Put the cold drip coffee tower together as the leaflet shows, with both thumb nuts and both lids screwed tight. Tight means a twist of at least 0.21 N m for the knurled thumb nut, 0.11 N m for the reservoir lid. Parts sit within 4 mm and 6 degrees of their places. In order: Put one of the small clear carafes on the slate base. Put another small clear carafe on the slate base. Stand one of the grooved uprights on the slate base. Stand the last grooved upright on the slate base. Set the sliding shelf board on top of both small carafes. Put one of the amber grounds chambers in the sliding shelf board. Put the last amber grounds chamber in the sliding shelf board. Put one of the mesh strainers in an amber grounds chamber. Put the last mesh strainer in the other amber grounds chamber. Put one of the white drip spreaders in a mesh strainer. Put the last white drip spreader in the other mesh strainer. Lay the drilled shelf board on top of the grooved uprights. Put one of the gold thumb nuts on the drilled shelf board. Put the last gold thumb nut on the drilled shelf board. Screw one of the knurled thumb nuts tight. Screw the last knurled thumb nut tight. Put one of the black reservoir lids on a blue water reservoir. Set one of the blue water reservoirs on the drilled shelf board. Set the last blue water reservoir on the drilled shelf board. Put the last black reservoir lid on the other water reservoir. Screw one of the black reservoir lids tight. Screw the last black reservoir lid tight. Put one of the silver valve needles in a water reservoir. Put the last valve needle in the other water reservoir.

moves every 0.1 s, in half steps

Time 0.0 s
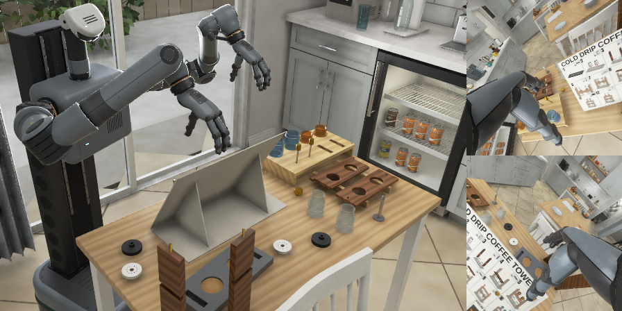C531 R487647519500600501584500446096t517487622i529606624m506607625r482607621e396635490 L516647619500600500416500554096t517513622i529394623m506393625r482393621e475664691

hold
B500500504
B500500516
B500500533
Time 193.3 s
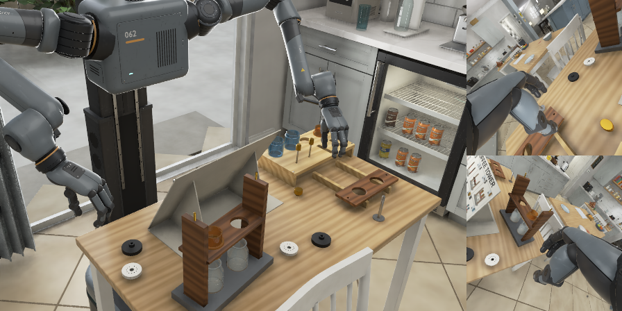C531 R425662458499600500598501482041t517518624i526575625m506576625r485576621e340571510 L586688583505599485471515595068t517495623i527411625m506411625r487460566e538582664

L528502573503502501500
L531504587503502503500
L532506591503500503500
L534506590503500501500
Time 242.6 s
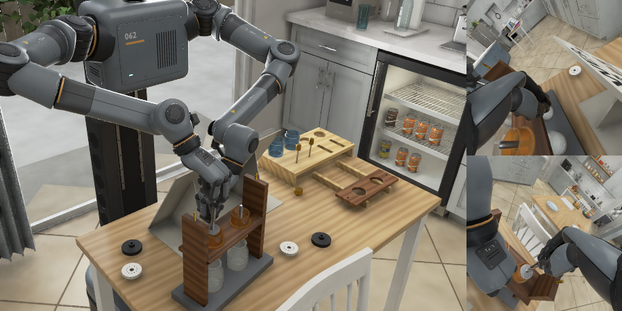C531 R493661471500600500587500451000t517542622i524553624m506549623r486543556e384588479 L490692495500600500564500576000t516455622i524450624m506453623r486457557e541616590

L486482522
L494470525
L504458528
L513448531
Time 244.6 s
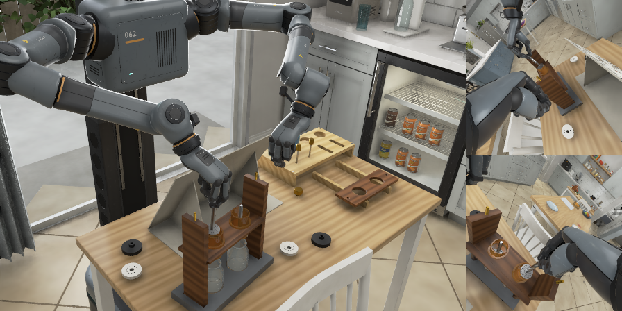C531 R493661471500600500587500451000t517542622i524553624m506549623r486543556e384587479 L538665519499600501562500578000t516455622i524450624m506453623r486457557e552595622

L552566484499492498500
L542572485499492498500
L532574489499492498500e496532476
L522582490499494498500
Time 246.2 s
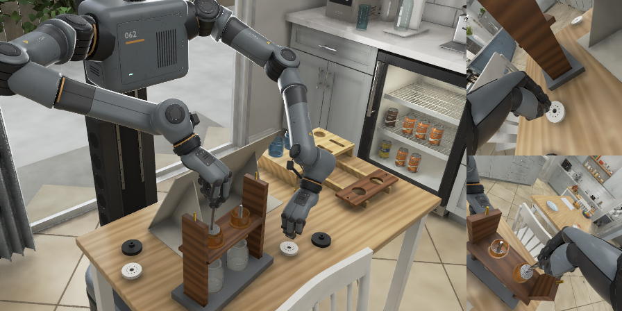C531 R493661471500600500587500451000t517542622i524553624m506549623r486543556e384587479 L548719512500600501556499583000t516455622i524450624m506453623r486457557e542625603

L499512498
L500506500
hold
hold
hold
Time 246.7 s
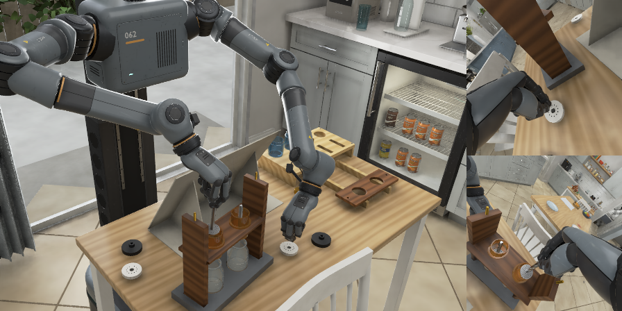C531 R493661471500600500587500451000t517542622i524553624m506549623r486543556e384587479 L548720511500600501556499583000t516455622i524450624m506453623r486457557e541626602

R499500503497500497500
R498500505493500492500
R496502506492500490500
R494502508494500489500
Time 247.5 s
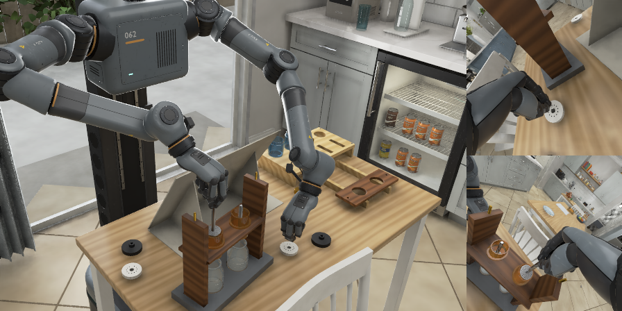C531 R493663472507600495587491451000t517542622i524553624m506549623r486543556e381591479 L548720511500600501556499583000t516455622i524450624m506453623r486457557e541626602

R500510500
R498512501
R498512501
R500512500
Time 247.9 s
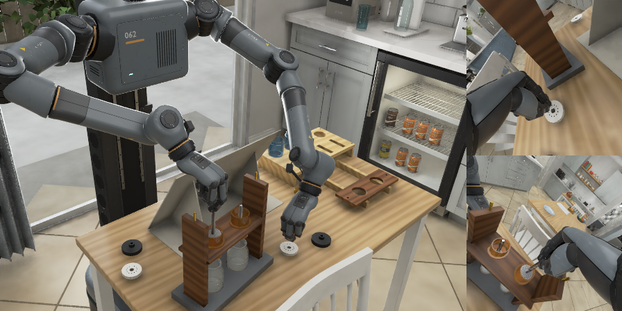C531 R492665472507600495587491451000t517542622i524553624m506549623r486543556e381592479 L548720511500600501556499583000t516455622i524450624m506453623r486457557e541626602

R500512500
R500512500
R500510500
R500510500
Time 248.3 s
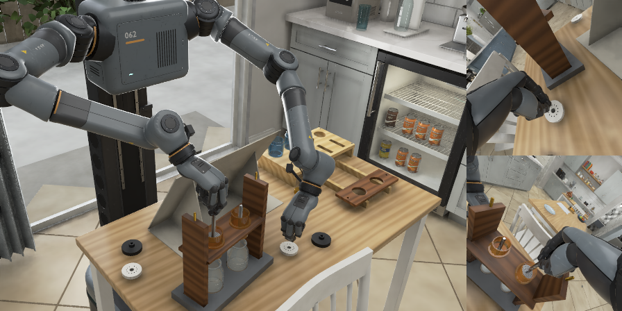C531 R493668472507600495587491451000t517542622i524553624m506549623r486543556e381594479 L548720511500600501556499583000t516455622i524450624m506453623r486457557e541626602

R500512500
R501512502
R501510502
R500510500
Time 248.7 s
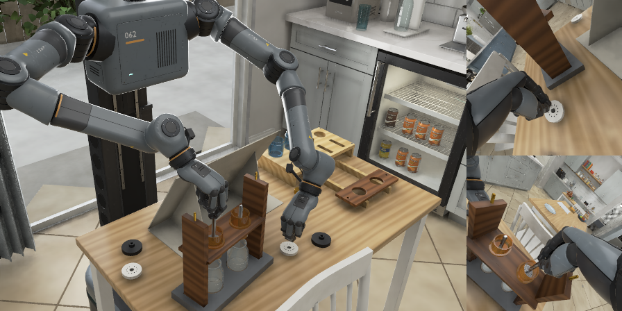C531 R493670472507600495587492451000t517542622i524553624m506549623r486543556e382595479 L548720511500600501556499583000t516455622i524450624m506453623r486457557e541626602

R500512500
R501512502
R501510502
R498510501
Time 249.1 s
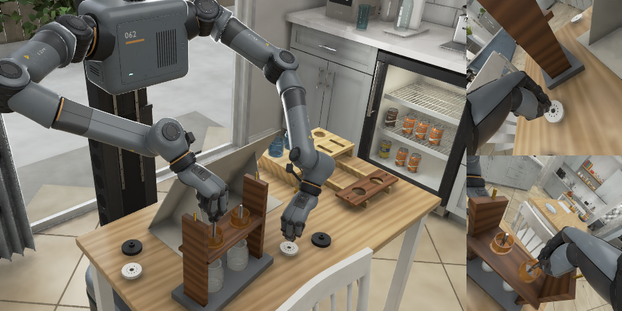C531 R493673472507600495587492451000t517542622i524553624m506549623r486543556e382597479 L548720511500600501556499583000t516455622i524450624m506453623r486457557e541626602

R498510501
R500510500
R500512500
R500512500
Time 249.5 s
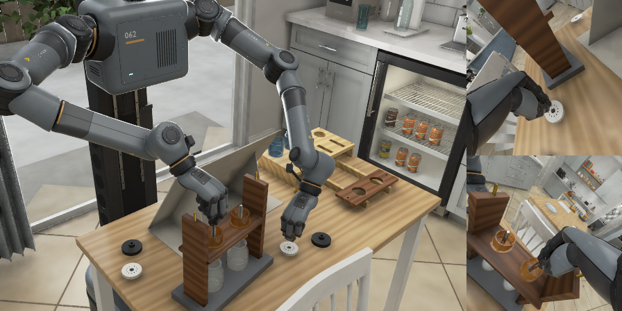C531 R493675472507600495587491451000t517542622i524553624m506549623r486543556e382599479 L548720512500600501556499583000t516455622i524450624m506453623r486457557e541626602

R500512500
R500510500
R500510500e504500499
R499510498 Le501496497
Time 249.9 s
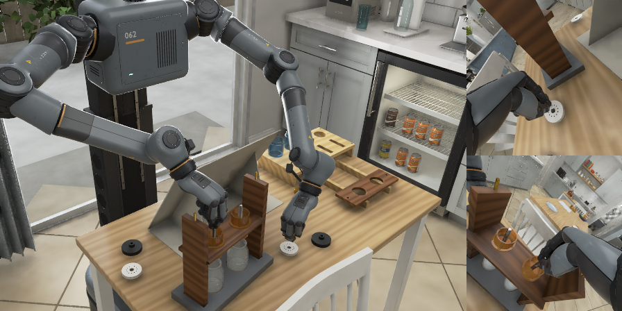C531 R493678472507600495587491451000t517542622i524553624m506549623r486543556e383600479 L548720511500600501556499583000t516455622i524450624m506453623r486457557e541626602

R499510498 L500500500
R500510500
R499510503
R500500500m500499500
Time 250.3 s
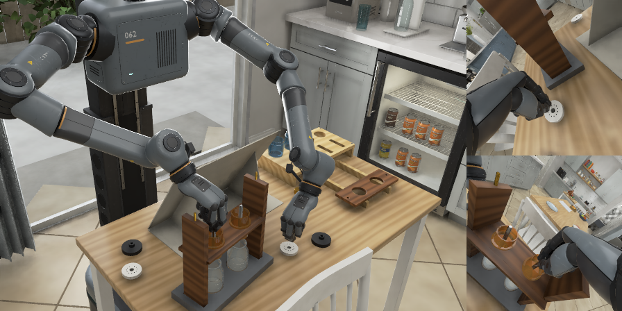C531 R493680472507600495587491451000t517543622i524553624m506549623r486543556e384601479 L548720512500600501556499583000t516455622i524450624m506453623r486457557e541626602

R500498500t501503499 L500500500
hold
hold
hold
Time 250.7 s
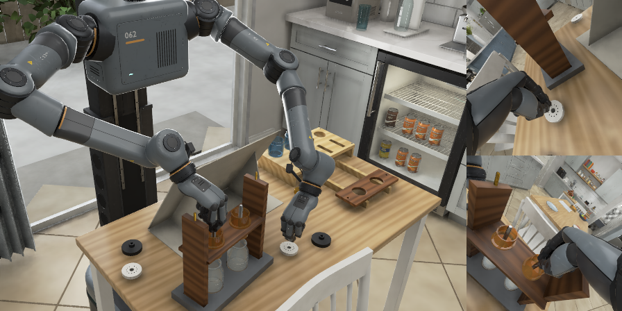C531 R493680472507600495587491451000t517543622i524553624m506549623r486543556e384600479 L548720511500600501556499583000t516455622i524450624m506453623r486457557e541626602

hold
Rt500503499
Rt500502500i500499500m500500499r500500501 Lt501499499i500499500m500496501r500501501
Rt500496501i500503500m500506501r500499505 Lt500518503i501486503m500480504r500502504
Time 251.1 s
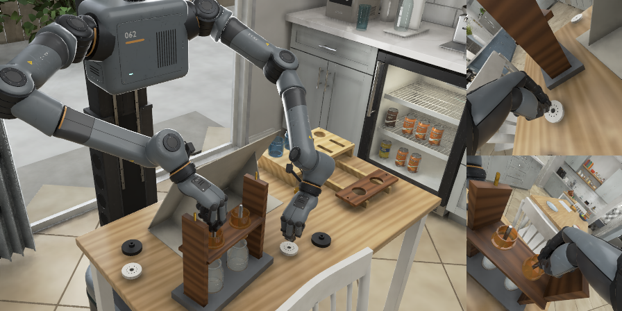C531 R493680472507600495587491451000t517543622i524553624m506549623r486543557e384600479 L548720511500600501556499583000t516455622i524449624m506452623r486457557e541626602

Rt499491501i501507500m500511501 Lt500532503i503467502m500461503r500502507
Rt499490502i501508501m500511502r500498507 Lt501537502i503466501m500462501r500500507
Ri501507501m500510501r500498506 Lt500529499r500500506
Rm500507501r500499505 Li501486498m500489498r500501504
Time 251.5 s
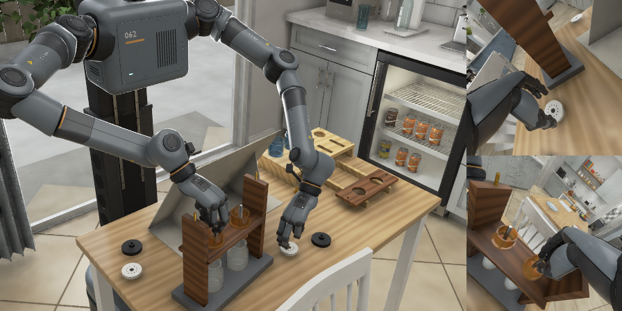C531 R493680472507600495587491451011t516534624i525561625m506560625r487540564e384600479 L548720511500600501556499583061t517491625i527415626m506412626r487459565e541626602

Rm500504500
hold
hold
Ri500499499m500499500
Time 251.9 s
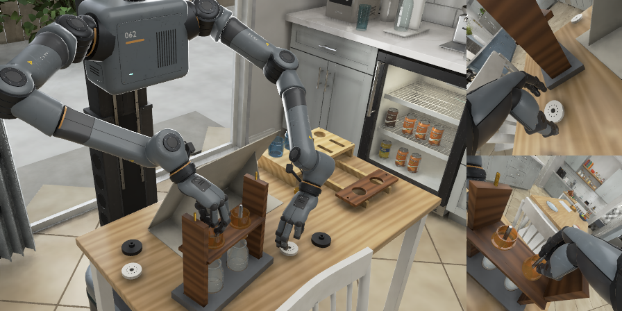C531 R493680472507600495587491451015t516533624i525563625m506564624r487540567e384600479 L548720511500600501556499583074t516499624i528408625m506408624r487460567e541626602

R501496502
R501490502m500498500
R500480500i500499500
R498472501
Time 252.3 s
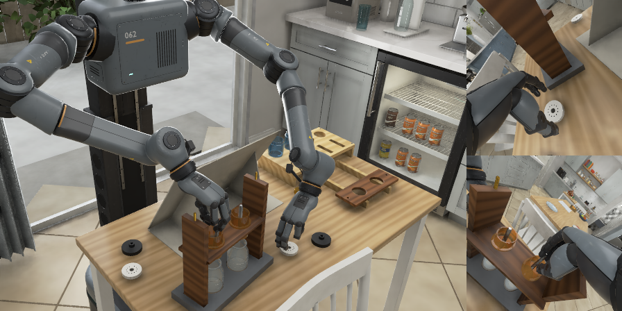C531 R493678472507600495587491451013t516532624i525562624m506562624r487540567e383599479 L548720511500600501556499583074t516499623i528408625m506408624r487460567e541626602

R493466505i500499500m500499500
R484462510501498502500i500499500
R471468519501496504500i500499500
R454482531502494506500
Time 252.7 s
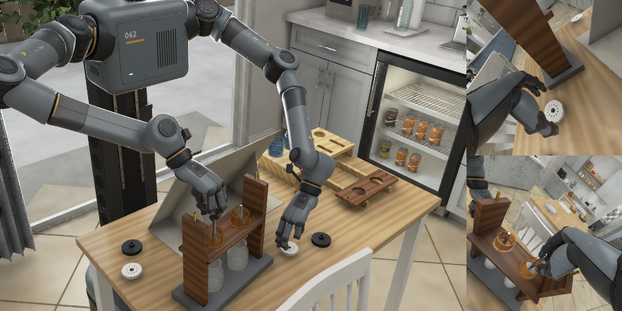C531 R489670474506600496588493452013t516532624i525562625m506561624r487540567e379594480 L548720511500600501556499583074t516499623i528408625m506408624r487460567e541626602

R439496538505492507500i500499500 L500502500
R430504542505492509500 L500506500
R422514532505494507500i500499500 L498510501
R418526514504496505500 L498516501
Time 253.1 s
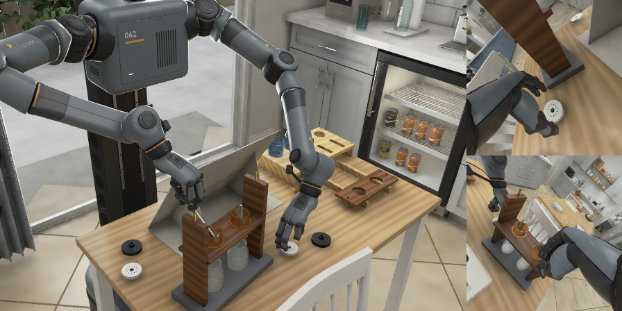C531 R475671482502600499590498457012t516532624i525561625m506561625r487540567e368590484 L548722511500600501556499583075t516499623i528408625m506408624r487460567e540626601

R419540499503500503500 L501520502
R426548488503504501500e455490524 L500522500
R430556487501508502500i500501500 L500524500
R433562492500512500500 L500522500
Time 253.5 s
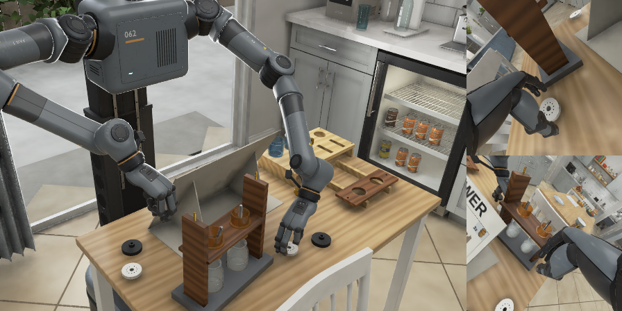C531 R458681481500600500589500455012t516532624i525561625m506561625r487540567e357588489 L548726511500600501556499583075t516499623i528408625m506408624r487460567e537629599

R436568499500516500500 L500520500
R439568502500518500500 L500516500
R448568508500518500500 L499512503
R453566510500518500500 L501510502
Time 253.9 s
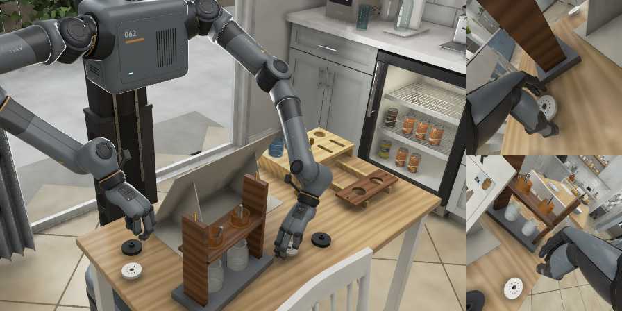C531 R445695481500600500583500444013t516532624i525562625m506561625r487540567e353594492 L547730512500600501556499583075t516499623i528408625m506408624r487460567e535632597

R462564511500516500500
R468560511500512500500e501534502
R476556511500508500500 L502500499
R486550507500506500500
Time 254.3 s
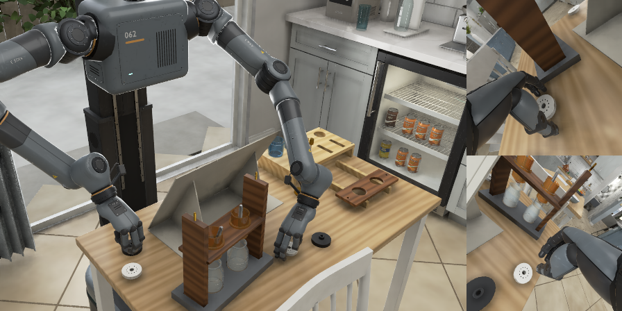C531 R438708483500600499577499436013t516532624i525562625m506561625r487540567e352601493 L548731512500600501556499583075t516499623i528408625m506408624r487460567e535632597

R492546507
R498540505
R499532504
R501524502
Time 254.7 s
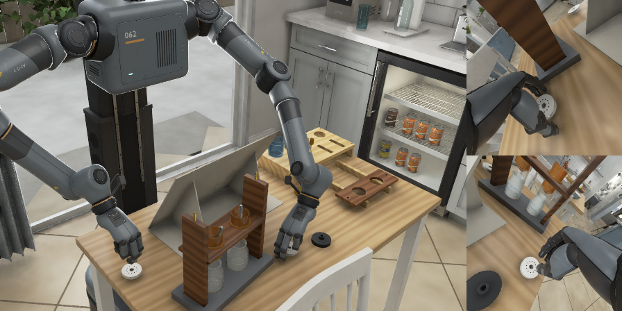C531 R437717485500600500576500435013t516532624i525562625m506561625r487540567e353608493 L548731512500600501556499583075t516499623i528408625m506408624r487460567e535632597

R501518502
R501514502
hold
hold
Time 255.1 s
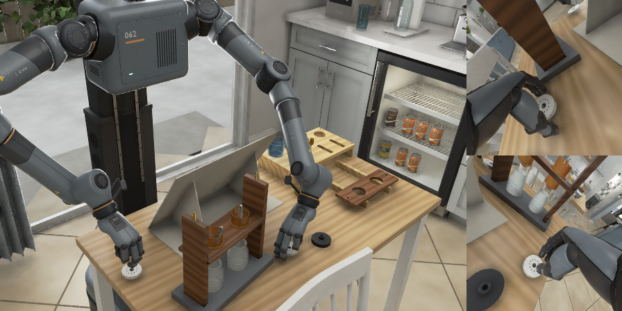C531 R437720485500600500576500435013t516532624i525562625m506561625r487540567e354611494 L548731512500600501556499583075t516499623i528408625m506408624r487460567e535632597

R500500500i500499500 Lt501499500i500499500m500501500
Rt501494500i500505500m500505500 L500498500t501495500i500504500m500505500
Rt501489500i501511500m500511500 L500496500t500494500
Rt500484499i501516500m500516500 Lt500495500m500505500
Rt500482499i502517500m500517500 Lt500495500i500504500m500505500
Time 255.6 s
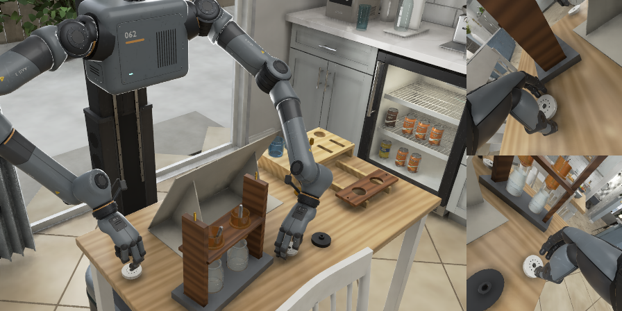C531 R437721485500600500576500435032t517523624i526572625m506572625r487540567e354611494 L548730512500600501556499583065t517494623i527411625m506413624r487460567e535632597

Rt500482500i502517500m500518500 Lt500495500i500504500m500505500
Rt500484500i501515500m500515500 Lt500495500i500504500m500505500
R498504501m500510500 Lt500495500i500504500m500505500
R498508501 Lt500496500i500504500m500505500
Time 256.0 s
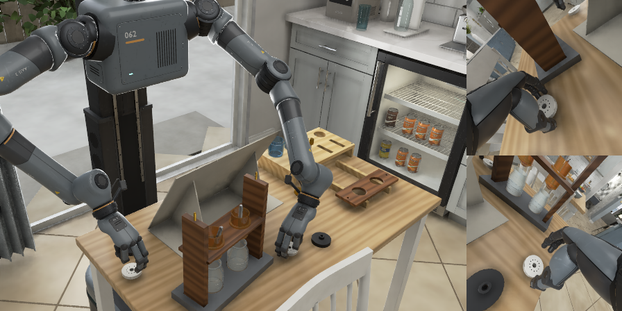C531 R437721485500600500576500435072t517503624i528591625m506591625r487540567e354611494 L548730512500600501556499583054t517488623i527416625m506419625r487460567e535632597

R501514502 Lt500496500i500504500m500505500
R500518500 Lt500496500i500505500m500502500
R500520500 Lt500501500i500505500m500499500
R501520502 Li500505500
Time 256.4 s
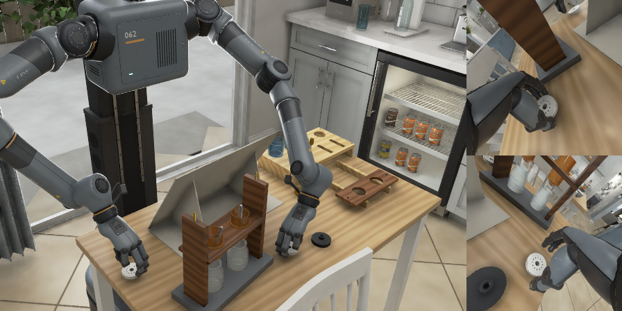C531 R437724485500600500576500435075t517501623i528592625m506592625r487540567e354614494 L548730512500600501556499583049t517487624i526422625m506421625r487460567e535632597

R501520502e509512497 Li499506500
R501520502 Lt500494500i500502500m500503500r500500499
R500518500 Lt501487499i500503499m500506499r500500497
R500514500 Lt501482498i500504499m500508498
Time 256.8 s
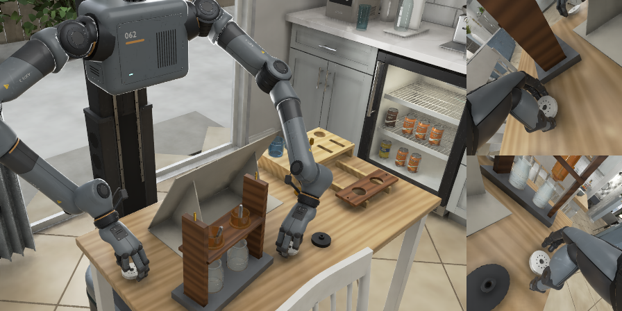C531 R437729485500600500576500435075t517501623i528592625m506592625r487540567e356617494 L548730512500600501556499583047t517486624i526423625m506422625r487460566e535632597

R500510500502500499500 L500498500t501485498i500506499r500500497
R500506500 Lt501485498i499508499m500508498r500500497
Lr500500497
Lr500500497
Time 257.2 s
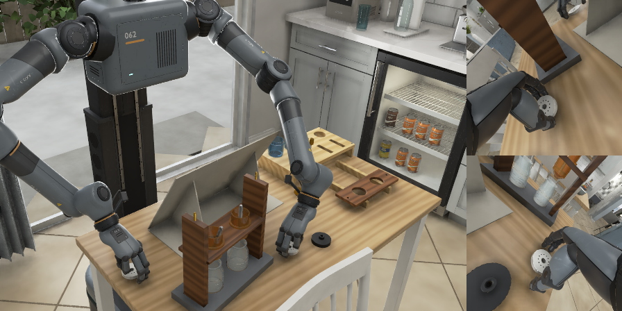C531 R437730485501600501576500435075t517501623i528592625m506592625r487540567e356618494 L548730512500600501556499583046t517485624i526424625m506422624r487460562e535632597

hold
Lr500500497
Rt500504500i500498500m500497500
Rt500506500i500495500m500495500
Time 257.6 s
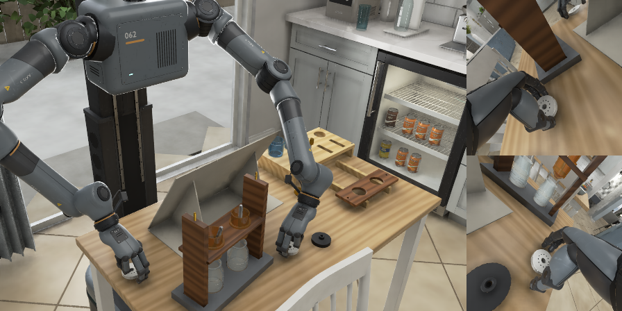C531 R437730485500600501576500435072t517503623i528591625m506591625r487540567e356618494 L548730512500600501556499583046t517485624i526424625m506422624r487460558e535632597

Rm500495500 Lr500499499
Rt500505500i500495500m500495500
Rt500505500i500495500m500495500
Rt500505500i500495500m500495500 Lr500499499
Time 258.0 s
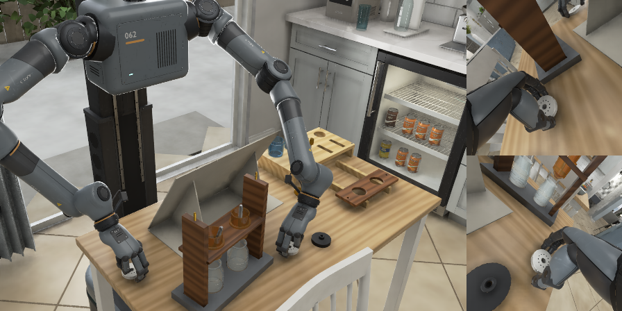C531 R437730485500600501576500435059t517509624i527584625m506584625r487540567e356618494 L548730512500600501556499583046t517485624i526424625m506422624r487459558e535632597

Rt500505500i500495500m500495500
Rt500504500i500495500m500495500
Rt500504500i500495500m500495500
Rt500504500i500495500m500495500
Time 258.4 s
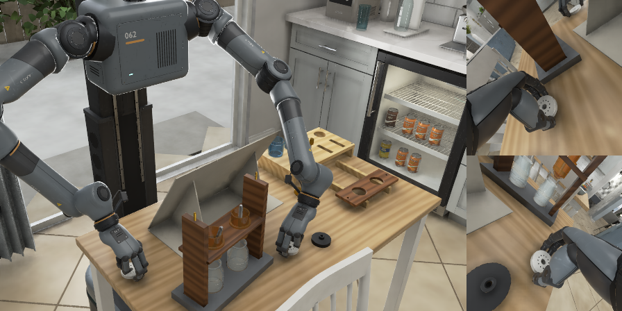C531 R437730485500600501576500435049t517513624i526579625m506579625r487540567e356618494 L548730512500600501556499583046t517485624i526424625m506422624r487458557e535632597

Rt500499500i500499500m500495500
Rt500505500i500498500m500498500r500500499
Rt501511499i500496500m500497499r500500497
Rt501517498i500494499m500495498
Rt501515498i500493499r500500497
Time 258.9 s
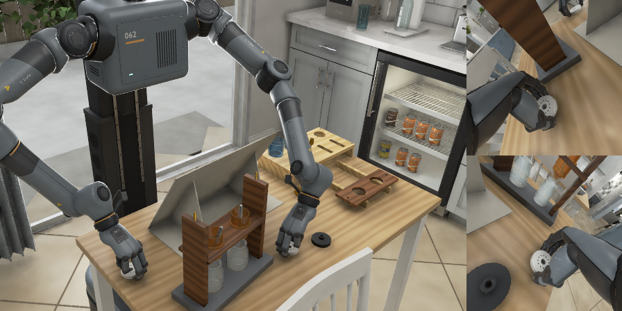C531 R437730485500600501576500435047t517515624i526578625m506578625r487540564e356618494 L548730512500600501556499583046t517485624i526424625m506422624r487458557e535632597

Rt501515498i499491499m500492498r500500497
Rr500500497
Rr500500497
Rr500500497
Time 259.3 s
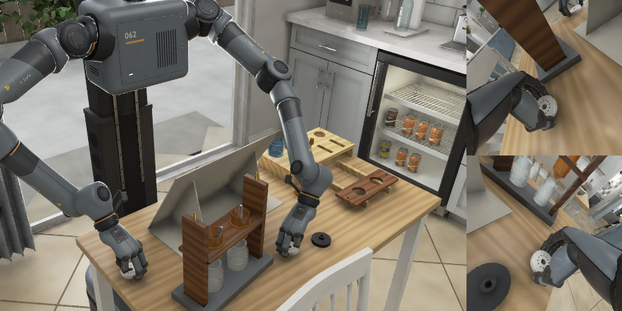C531 R437730485500600501576500435046t517515624i526578625m506577624r487540560e356618494 L548730512500600501556499583046t517485624i526424625m506422624r487458557e535632597

hold
Rr500501498
hold
R500494500 L500494500
R500488500r500501498 L500486500
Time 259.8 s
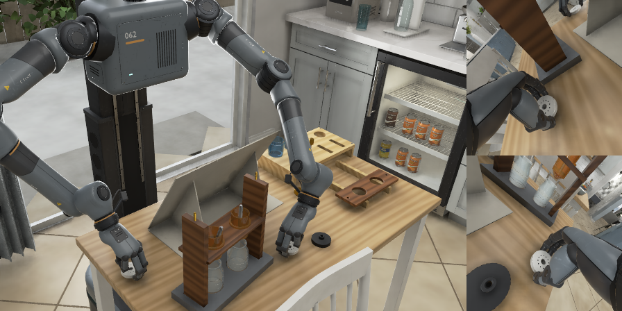C531 R437730485500600501576500435046t517515624i526578625m506577624r487541558e356618494 L548729511500600500556499583046t517485624i526424625m506422624r487458557e536632597

R498478501 L502476499
R499470503 L502468499
R501460502 L502458499e522472515
R503452501 L503450501
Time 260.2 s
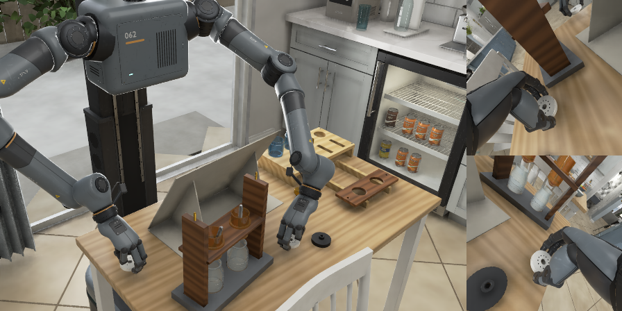C531 R437722485501600501576500435046t517515624i526578625m506577624r487542556e354613494 L548722511501600500556499583046t517485624i526424625m506422624r487458557e539628600

R508442499500498500500 L505438496500496500500
R514436497500496500500 L506432494500492500500
R521430493498492501500 L511422488500488500500e525450517
R526432491498490501500 L512424487501484502500
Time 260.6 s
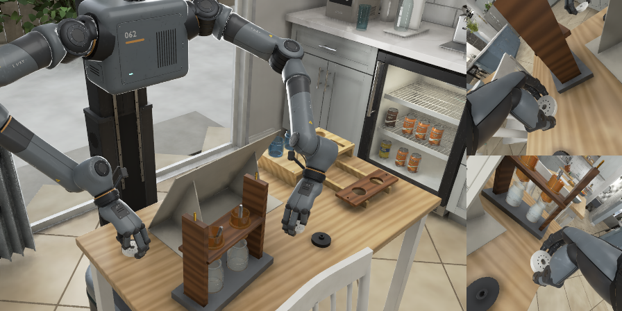C531 R441708484500600500579500438046t517515624i526578625m506577624r487542556e353603493 L550706509501600501550499587045t517485624i526424625m506422624r487458557e545619605

R534432488500490500500 L510424481501484502500
R538434489500490500500 L507426478500482500500e517452507
R538434489500490500500 L500428470500480500500
R537434491500490500500e512460492 L494432464500478500500e506476498
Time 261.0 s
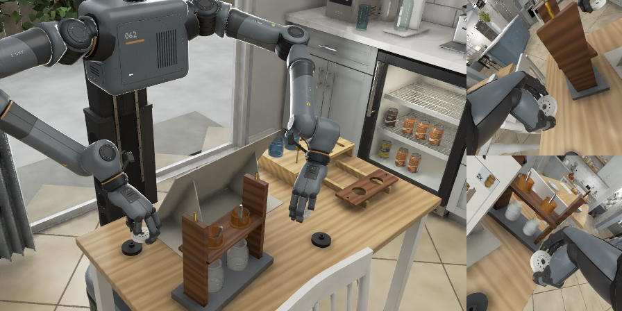C531 R449694482500600500583500444046t517515624i526578625m506577624r487542556e354595491 L551691504500600501537499593045t517485624i526424625m506422624r487458557e549609606

R543434496500490500500 L484438455500478500500e502464482
R547438500500490500500 L478448448500476500500
R551442505500492500500 L474452444500476500500
R556444508500494500500 L467460444500476500500
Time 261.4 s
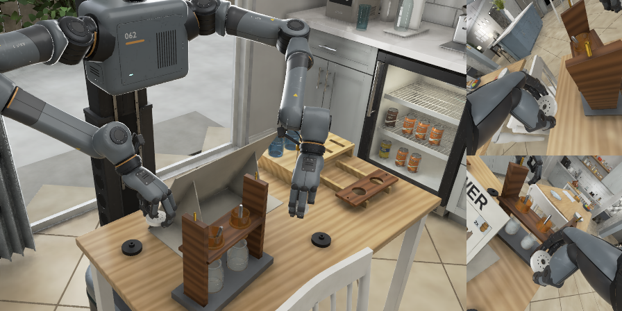C531 R459681482500600500587500450046t517515624i526578625m506577624r487542556e357590489 L546679493500600501520499598045t517485624i526424625m506422624r487458557e548602601

R557450512500494500500 L469464447498478501500
R560456515500494500500 L472468450498480501500
R558464509 L476470455499482498500
R556472502 L478474461499484498500
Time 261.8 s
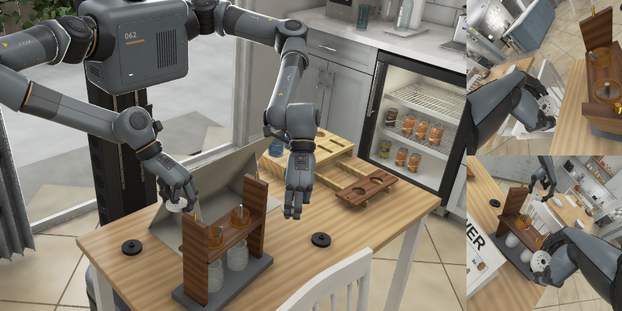C531 R472672484500600500588500453046t517515624i526578625m506577624r487542556e365589485 L540673483500600501506499600045t517485624i526424625m506422624r487458557e546600593

R550482491 L481478464500486500500e486490473
R543488485 L485482469500488500500
R537494479 L485486476498490501500
R530500477500502500500 L490490482498492501500
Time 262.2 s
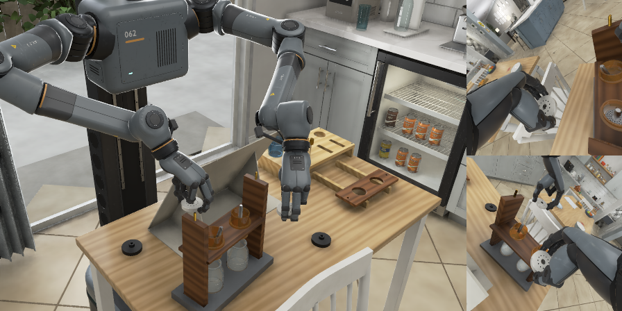C531 R480670481500600500588500453046t517515624i526578625m506577624r487542556e373590482 L537669476500600501497499600045t517485624i526424625m506422624r487458557e543599588

R525500481500504500500 L493490487
R521500486 L495492491499496498500
R514500491
R508498493
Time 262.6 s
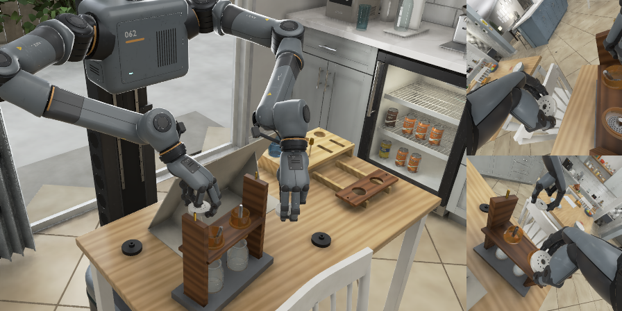C531 R485671478500600501587501451046t517515624i526578625m506577624r487542556e377591480 L536668475500600500495500600045t517485624i526424625m506422624r487458557e542599586

hold
hold
R500500500
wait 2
R504500499
